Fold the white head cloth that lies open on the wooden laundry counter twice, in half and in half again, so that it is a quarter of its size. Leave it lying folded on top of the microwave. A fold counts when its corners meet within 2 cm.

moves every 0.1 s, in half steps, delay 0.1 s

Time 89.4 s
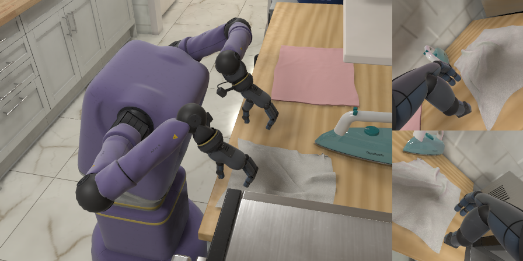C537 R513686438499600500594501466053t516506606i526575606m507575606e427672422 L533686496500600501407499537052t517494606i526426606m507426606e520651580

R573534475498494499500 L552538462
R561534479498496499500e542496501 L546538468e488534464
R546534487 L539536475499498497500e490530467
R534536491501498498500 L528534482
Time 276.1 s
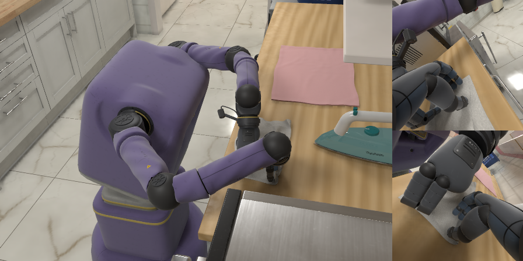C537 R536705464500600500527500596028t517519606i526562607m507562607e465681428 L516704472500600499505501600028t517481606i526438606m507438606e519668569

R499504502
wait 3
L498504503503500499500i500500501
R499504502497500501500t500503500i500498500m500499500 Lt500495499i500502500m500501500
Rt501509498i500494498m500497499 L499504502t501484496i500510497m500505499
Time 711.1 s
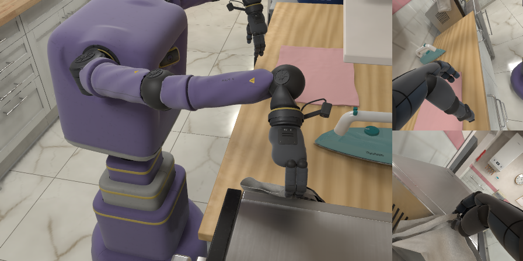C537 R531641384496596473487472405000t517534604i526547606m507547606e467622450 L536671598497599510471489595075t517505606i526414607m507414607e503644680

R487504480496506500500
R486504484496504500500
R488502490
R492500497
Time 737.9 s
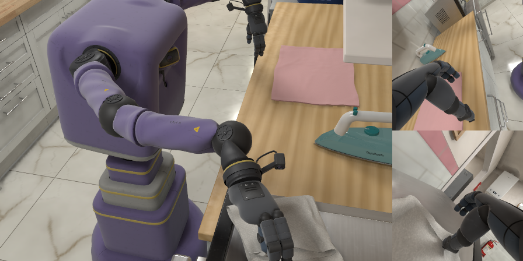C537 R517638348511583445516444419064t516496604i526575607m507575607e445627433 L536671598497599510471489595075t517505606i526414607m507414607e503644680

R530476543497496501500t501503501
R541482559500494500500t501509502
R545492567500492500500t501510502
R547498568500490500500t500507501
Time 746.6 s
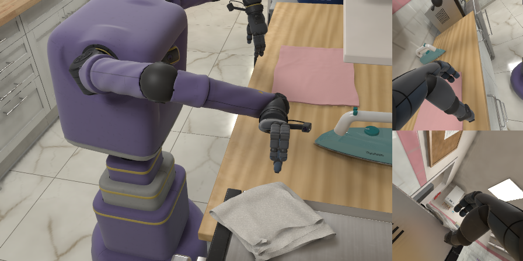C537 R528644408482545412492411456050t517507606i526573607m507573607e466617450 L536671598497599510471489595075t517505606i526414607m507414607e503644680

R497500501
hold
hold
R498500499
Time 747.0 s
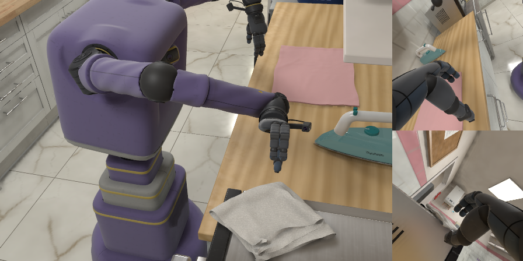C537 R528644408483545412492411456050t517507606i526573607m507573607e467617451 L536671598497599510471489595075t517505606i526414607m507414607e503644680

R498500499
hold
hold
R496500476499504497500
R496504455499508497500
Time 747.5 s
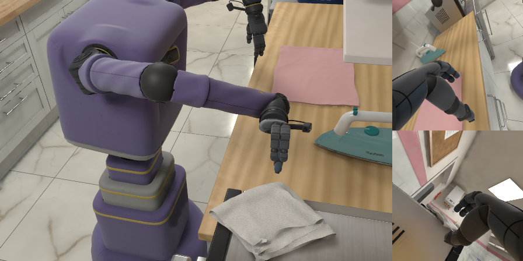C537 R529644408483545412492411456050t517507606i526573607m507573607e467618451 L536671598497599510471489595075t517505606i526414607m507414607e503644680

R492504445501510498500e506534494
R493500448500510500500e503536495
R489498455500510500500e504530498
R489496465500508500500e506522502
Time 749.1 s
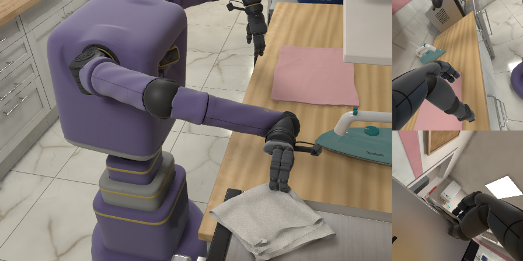C537 R527647392474545415486411457017t517524606i526556607m507556607e468627449 L536671598497599510471489595075t517505606i526414607m507414607e503644680

R498500503i500497499m500498499
R496498502t500507498i500495498m500497499
Rt501512496i500492496m500495498
Rt501515495i500490496m500494498
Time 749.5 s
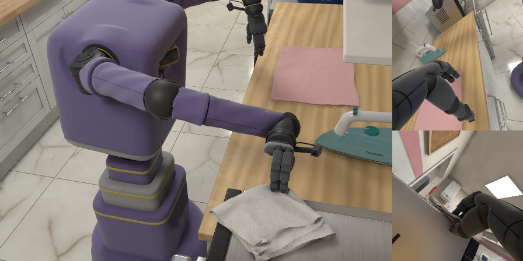C537 R527647393474545415486411457006t517530605i526551606m507551606e468627449 L536671598497599510471489595075t517505606i526414607m507414607e503644680

hold
hold
Ri500492497
Rt501510496
R497498501m500496499
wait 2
Rt501511496i500492496
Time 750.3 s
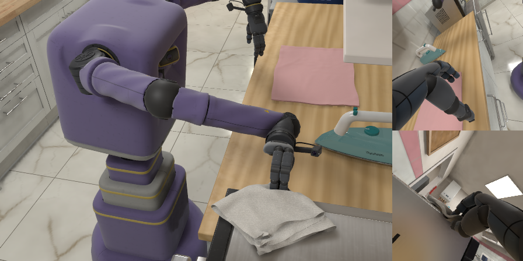C537 R527647393474545415486411457000t517533604i526548606m507548606e468627449 L536671598497599510471489595075t517505606i526414607m507414607e503644680

hold
R494496501
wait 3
R493478496
R492460490
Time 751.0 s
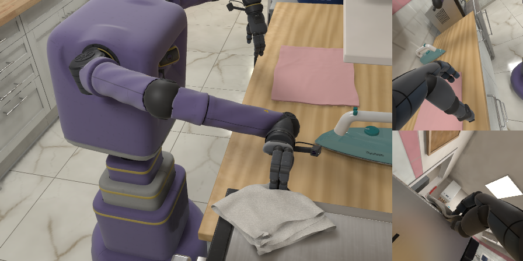C537 R527647393474545415486411457000t517533604i526548606m507548606e468627449 L536671598497599510471489595075t517505606i526414607m507414607e503644680

R491454487
R491456487
R491452485
R489448481
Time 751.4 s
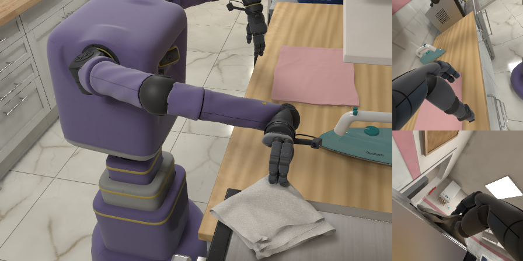C537 R525638390474545415486411457000t517534604i526548606m507548606e465622447 L536671598497599510471489595075t517505606i526414607m507414607e503644680

R486444477502500501500
R484444473
R483446470501500498500
R484446469504500498500
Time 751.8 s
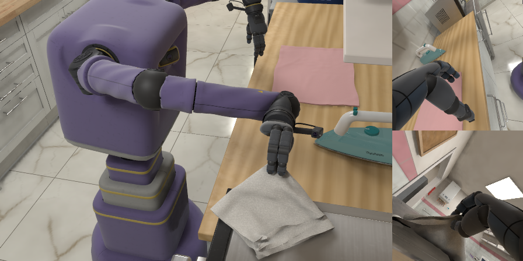C537 R523626384473546415486411456000t517534604i526548606m507548606e462618446 L536671598497599510471489595075t517505606i526414607m507414607e503644680

R483448468506500499500
R483448468506498499500
R483446470507498497500
R485442476508500495500
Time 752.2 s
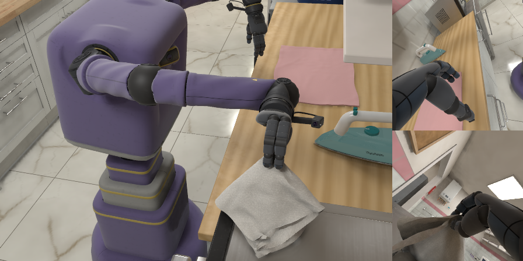C537 R520617378474549417486413453000t517534604i526548606m507548606e460615446 L536671598497599510471489595075t517505606i526414607m507414607e503644680

R487440491509500496500
R490440508511498498500
R498450529512498496500
R503462547512498496500
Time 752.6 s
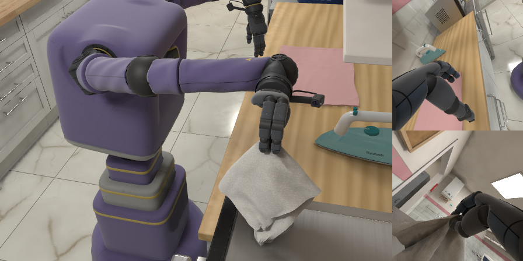C537 R518603376476557421483418445000t517534604i526548606m507548606e460609449 L536671598497599510471489595075t517505606i526414607m507414607e503644680

R507478556512498496500
R507490559514496497500
R509498560517496496500
R511506557518496495500e508484517
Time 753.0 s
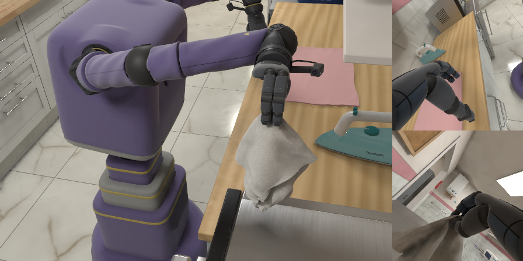C537 R521600388479565427483424437000t517534604i526548606m507548606e460605450 L536671598497599510471489595075t517505606i526414607m507414607e503644680

R513518554520496494500e510486518
R512526548525496494500
R514536537528496494500
R514546526530496493500
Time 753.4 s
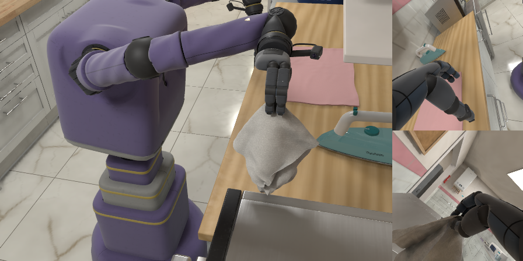C537 R524604398484576437482435427000t517534604i526548606m507548606e460603452 L536671598497599510471489595075t517505606i526414607m507414607e503644680

R515550514530496493500
R513554506528496494500
R514554500523496493500
R513552494520496494500
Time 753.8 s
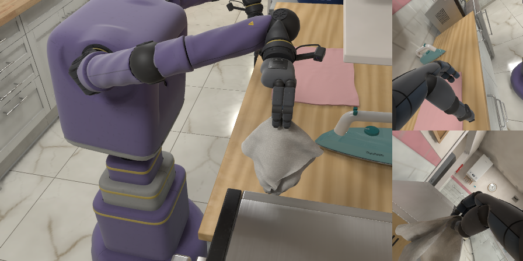C537 R528615402490588454481453414000t517534604i526548606m507548606e463606452 L536671598497599510471489595075t517505606i526414607m507414607e503644680

R512546493517498496500
R510540492513498499500
R510538492510498499500
R509536489508498498500
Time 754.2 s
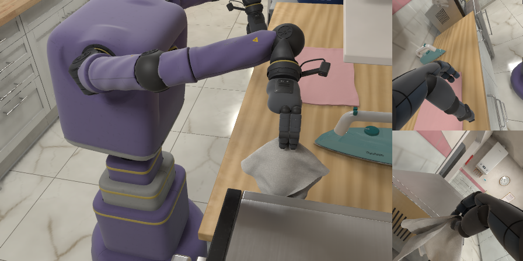C537 R532628401493594467482466408000t517534604i526548606m507548606e466612452 L536671598497599510471489595075t517505606i526414607m507414607e503644680

R509534489507498497500
R506530490504498498500
R502516494
hold
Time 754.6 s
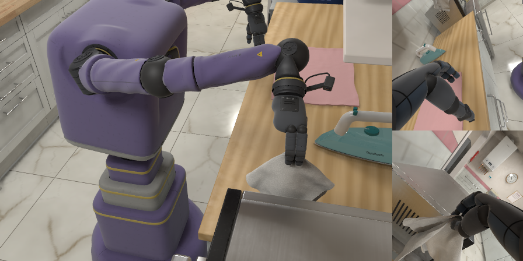C537 R534635398494595471483470406000t517534604i526548606m507548606e467615452 L536671598497599510471489595075t517505606i526414607m507414607e503644680

hold
hold
hold
hold
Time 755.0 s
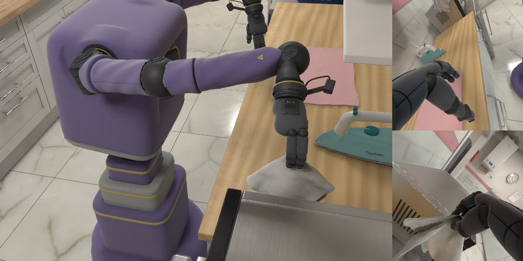C537 R534635398495595471483470406000t517534604i526548606m507548606e467615452 L536671598497599510471489595075t517505606i526414607m507414607e503644680

hold
hold
hold
hold
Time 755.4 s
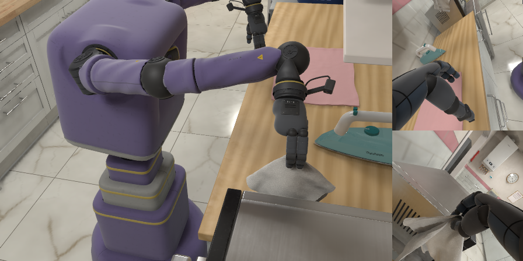C537 R534635398495595471483470406000t517534604i526548606m507548606e467615452 L536671598497599510471489595075t517505606i526414607m507414607e503644680

hold
hold
hold
hold
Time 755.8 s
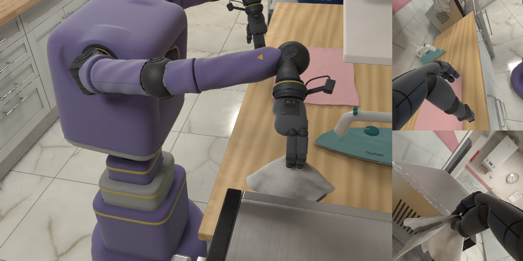C537 R534635398495595471483470406000t517534604i526548606m507548606e467615452 L536671598497599510471489595075t517505606i526414607m507414607e503644680

hold
hold
hold
hold
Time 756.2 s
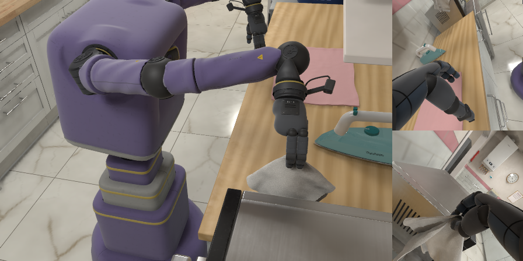C537 R534635398495595471483470406000t517534604i526548606m507548606e467615452 L536671598497599510471489595075t517505606i526414607m507414607e503644680

hold
hold
hold
hold
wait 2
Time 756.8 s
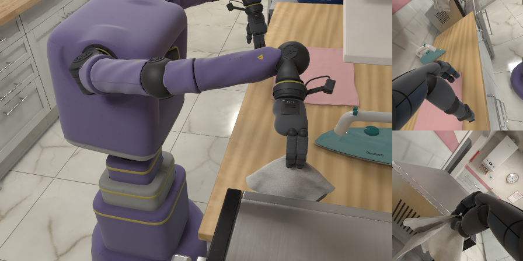C537 R534635398495595471483470406000t517534604i526548606m507548606e467615452 L536671598497599510471489595075t517505606i526414607m507414607e503644680

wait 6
R495504490
R493510477
R491512473502502501500
R490510475
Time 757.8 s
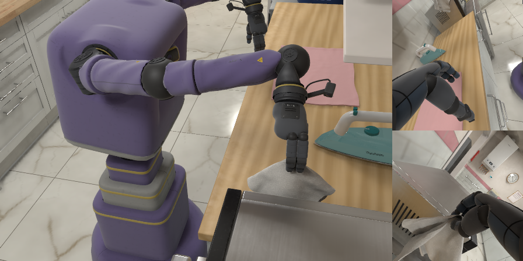C537 R534637395494595471483470406000t517534604i526548606m507548606e468617453 L536671598497599510471489595075t517505606i526414607m507414607e503644680

R492510476
R490510475498500499500
R489508476
R487508475
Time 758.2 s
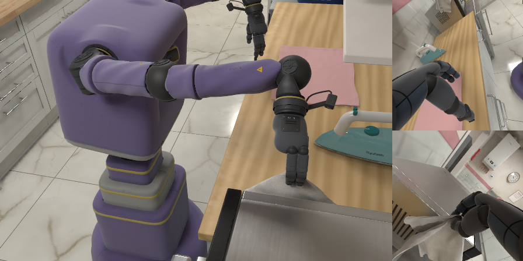C537 R533639389494595471482470406000t517534604i526548606m507548606e469619453 L536671598497599510471489595075t517505606i526414607m507414607e503644680

R486508477
R488506478498500499500
R485504479
R487504483
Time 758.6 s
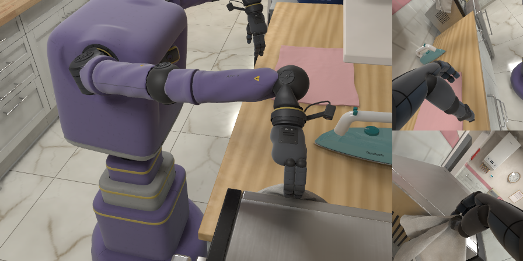C537 R531641384494595471482470406000t517534604i526548606m507548606e470620453 L536671598497599510471489595075t517505606i526414607m507414607e503644680

R486504481497498501500
R486502484
R488500490
hold
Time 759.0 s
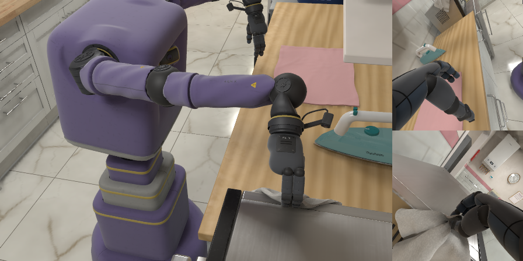C537 R529642379494595469483469407000t517534604i526548606m507548606e469621452 L536671598497599510471489595075t517505606i526414607m507414607e503644680

hold
hold
hold
hold
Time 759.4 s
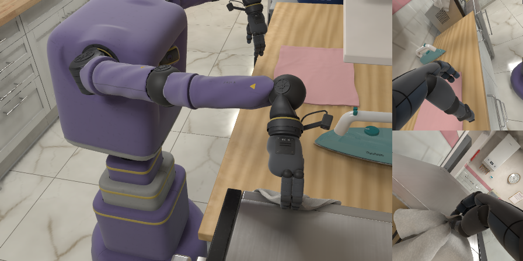C537 R529642379494595469483469407000t517534604i526548606m507548606e470621452 L536671598497599510471489595075t517505606i526414607m507414607e503644680

hold
hold
Ri500492496
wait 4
R502498501500486500500
R511498502501472498500e462490464 Le503502495
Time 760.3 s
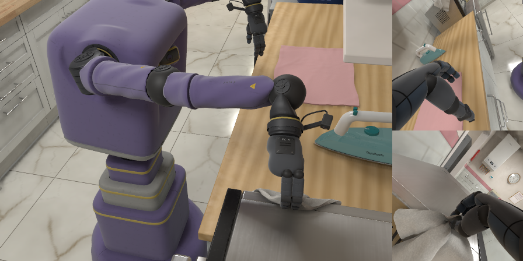C537 R529642379494595469483469407000t517534604i526548606m507548606e470621452 L536671598497599510471489595075t517505606i526414607m507414607e503644680

R512496500501466498500
R512496500501464498500
R513496501500462500500
R513494501500464500500
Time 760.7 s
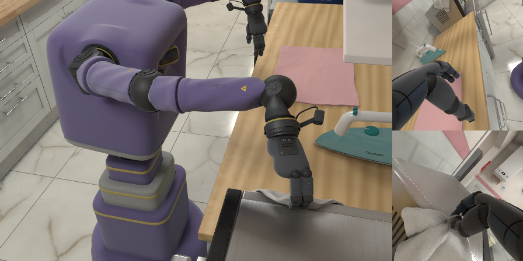C537 R533643379503595470509470405000t517534604i526548606m507548606e458619443 L536671598497599510471489595075t517505606i526414607m507414607e503644680

R513494501501464498500
R512496500501464498500
R509496501500468500500
R507498500500476500500
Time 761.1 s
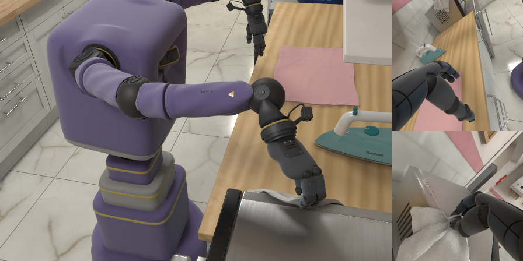C537 R537642379511595472534470411000t517534604i526548605m507548606e453620439 L536671598497599510471489595075t517505606i526414607m507414607e503644680

R503498502500486500500
R499496502
hold
hold
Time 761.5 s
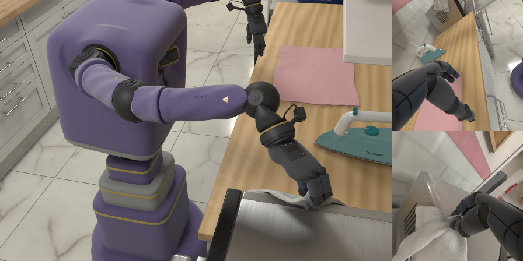C537 R538642378513596473542470414000t517534604i526548605m507548606e453621438 L536671598497599510471489595075t517505606i526414607m507414607e503644680

hold
R496498502
R490494508502500501500
R478486519503496499500
R469480526503494499500
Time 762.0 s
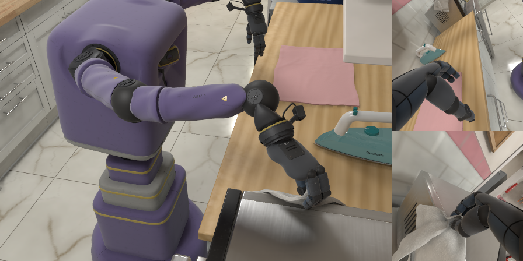C537 R537642380512596474542471414000t517534604i526548605m507548606e452621438 L536671598497599510471489595075t517505606i526414607m507414607e503644680

R462482526503496502500
R461486527505496503500
R458488528505496503500e458494485
R455490526505496503500e459492486
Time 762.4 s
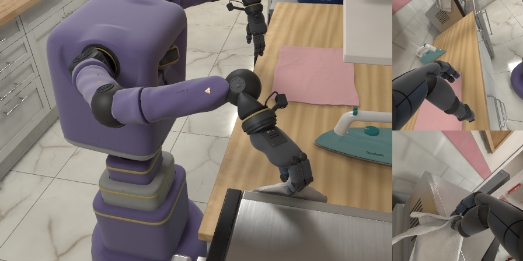C537 R530639385512597477546474415000t517534604i526548605m507548605e442620433 L536671598497599510471489595075t517505606i526414607m507414607e503644680

R453490525508496503500 Le503494499
R451494521508498503500
R452496519505500503500
R454498516505500503500
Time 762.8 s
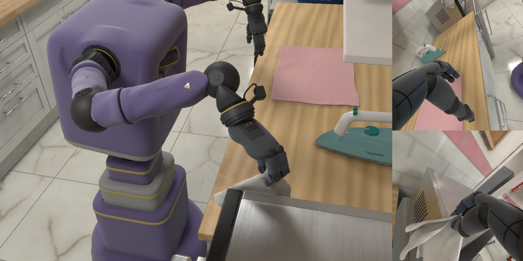C537 R520638390511598482548479415000t517534604i526548605m507548605e432620430 L536671598497599510471489595075t517505606i526414607m507414607e503643680

R456500513505498503500
R458502506505498503500
R457504501505500503500
R464508494
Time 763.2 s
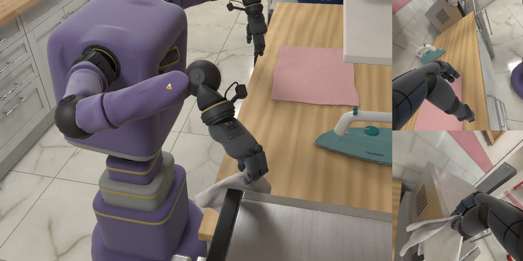C537 R510639392509599486549484414000t517534604i526548605m507548605e422623427 L536671598497599510471489595075t517505606i526414607m507414607e503643680

R475508487503500502500
R487508483
R494508480
R498506477
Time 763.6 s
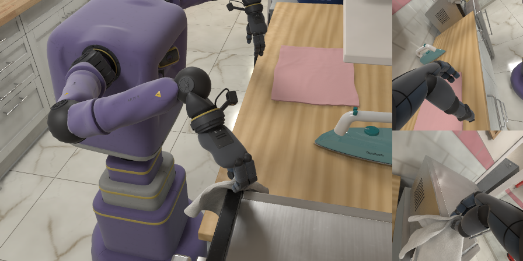C537 R506641389508599488549486414000t517534604i526548605m507548605e420625426 L536671598497599510471489595075t517505606i526414607m507414607e503643680

R504504479
R504502486
R502498494
hold
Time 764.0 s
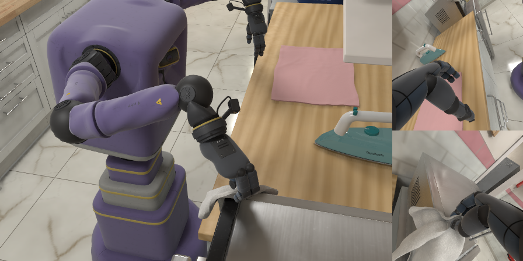C537 R507642385508599488549485414000t517534604i526548605m507548605e421625427 L536671598497599510471489595075t517505606i526414607m507414607e503643680

hold
hold
hold
hold
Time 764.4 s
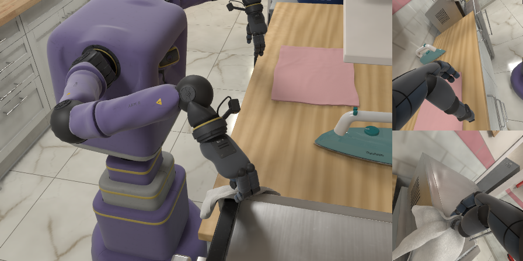C537 R507642385508599487549485414000t517534604i526548605m507548605e421625427 L536671598497599510471489595075t517505606i526414607m507414607e503643680

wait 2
R495498492500496500500
R494498484500490500500
R497498479500484500500
R501498479498480499500
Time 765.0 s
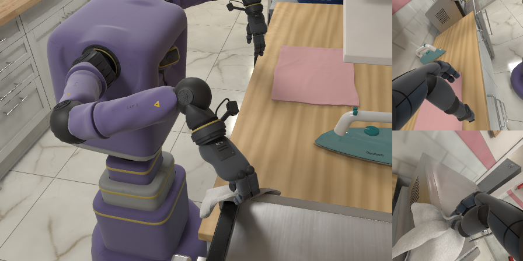C537 R507642383508599488552486416000t517534604i526548605m507548605e420625426 L536671598497599510471489595075t517505606i526414607m507414607e503643680

R505498482498480499500
R507498481498478499500
R512498484498476499500
R515498488500478500500e524490503
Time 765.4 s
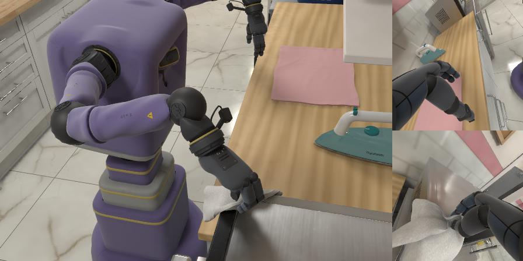C537 R508643378510599489566485426000t517534604i526548605m507548605e422625427 L536671598497599510471489595075t517505606i526414607m507414607e503643680

R517496492500478500500e522488507
R519494493498478499500
R519498496500482500500
R517498499500486500500
